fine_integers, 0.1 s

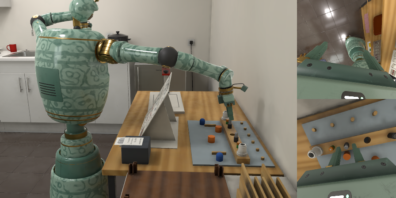R 311 -772 96, 11 -17 -98, -86 -50 -1, 34. L 394 295 369, 0 0 -100, 0 -100 0, 110. Base. Camera -1072 -1259 609, 78 55 -28, 57 -82 -2
31093,-77174,9616,26312,-15143,2810,3411,39365,29525,36894,31369,11,16,11000,0,0,0

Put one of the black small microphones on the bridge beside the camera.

31207,-77250,6979,26202,-15199,2779,3411,39408,29503,36881,31372,12,10,11000,-5,-6,6
